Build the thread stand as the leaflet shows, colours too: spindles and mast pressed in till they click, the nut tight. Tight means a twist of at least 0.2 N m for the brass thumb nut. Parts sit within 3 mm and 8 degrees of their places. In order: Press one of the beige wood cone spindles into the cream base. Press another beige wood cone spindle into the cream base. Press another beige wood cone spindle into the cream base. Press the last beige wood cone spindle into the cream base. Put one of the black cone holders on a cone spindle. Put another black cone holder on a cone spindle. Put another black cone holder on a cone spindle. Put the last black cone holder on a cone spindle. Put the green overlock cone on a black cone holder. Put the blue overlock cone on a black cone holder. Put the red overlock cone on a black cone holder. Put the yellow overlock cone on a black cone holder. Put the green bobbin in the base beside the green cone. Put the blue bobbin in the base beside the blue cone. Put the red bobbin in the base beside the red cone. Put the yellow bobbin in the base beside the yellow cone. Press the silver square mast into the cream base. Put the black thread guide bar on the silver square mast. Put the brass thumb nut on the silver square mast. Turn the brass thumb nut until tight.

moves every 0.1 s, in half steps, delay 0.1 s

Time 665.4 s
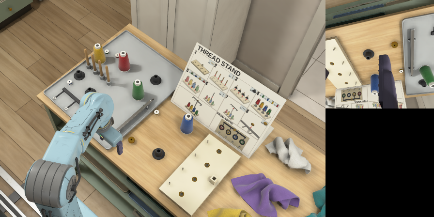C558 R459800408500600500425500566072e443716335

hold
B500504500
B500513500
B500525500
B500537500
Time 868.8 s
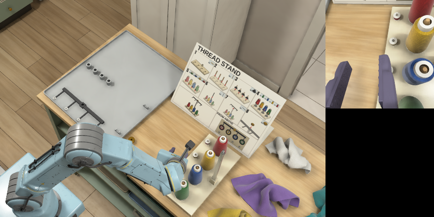C558 R527825409531560574592500462038e456736370

R412522569490470504500e483488519
R416520570490472504500
R416520568490472504500
R412522571490470502500
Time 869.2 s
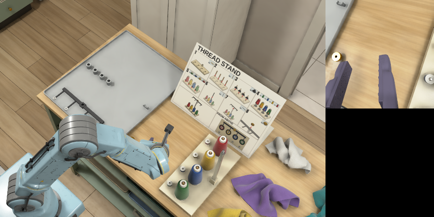C558 R508830424513565574599500483038e451733375

R416522566490470502500
R415522564490470502500
R415522564490470502500
R416520566490470500500
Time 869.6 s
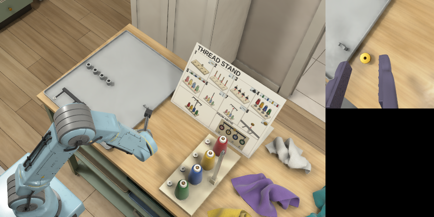C558 R489835439496571570600500506038e448732383

R415520564492472499500
R413520565491472497500
R415522562489472498500
R417522562489470498500
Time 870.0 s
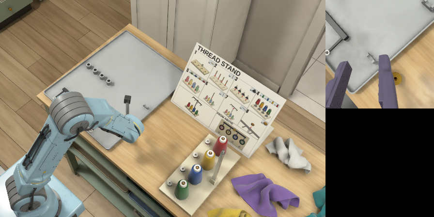C558 R470840453482576563596500527038e445732392

R416520566491470497500
R418518566491472495500
R415520564491472495500
R415522562491470495500e482516554
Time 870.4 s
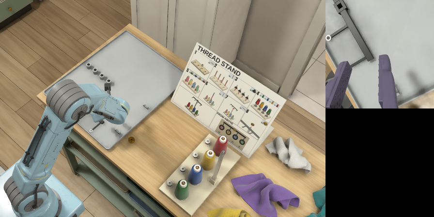C558 R451844467472581552588500548038e441734403

R419522562491470495500
R421520561493472495500
R428518554495476495500
R442516542495480495500
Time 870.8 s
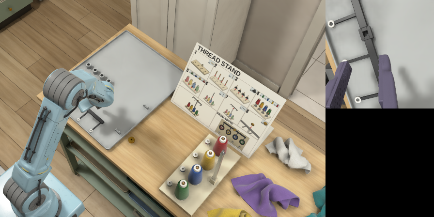C558 R433849481465585540575500566038e436738416

R458516529495486497500
R473520521498490498500
R487522510
R496524503500498500500
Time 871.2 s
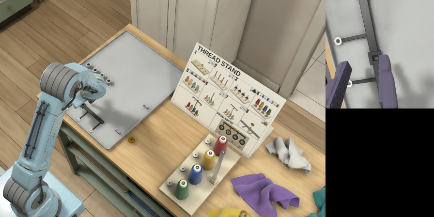C558 R425853487463587534568500573038e431741425

R500518500
R500510500
hold
hold
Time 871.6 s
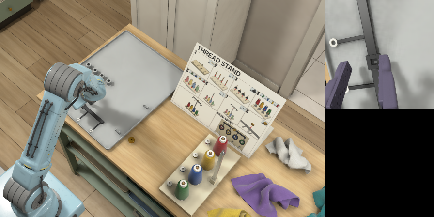C558 R425856487463587534568500574038e433744427

hold
R502518500
R504534499
R504536497
R497524496
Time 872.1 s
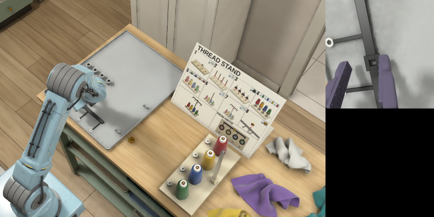C558 R425860487463587534568500574038e436746428

R497512496
R500504500
hold
hold
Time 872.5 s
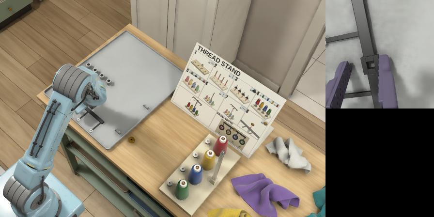C558 R425864486463587534568500574038e438748429

R500500500500500500462
hold
hold
hold
hold
